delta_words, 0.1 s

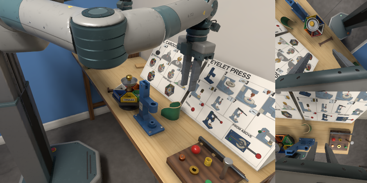R 186 316 574, 0 100 0, 41 0 -91, 34. L -57 276 976, 1 100 1, -99 0 11, 100. Base. Camera 574, 0 52 86, 100 -1 0

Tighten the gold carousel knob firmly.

done
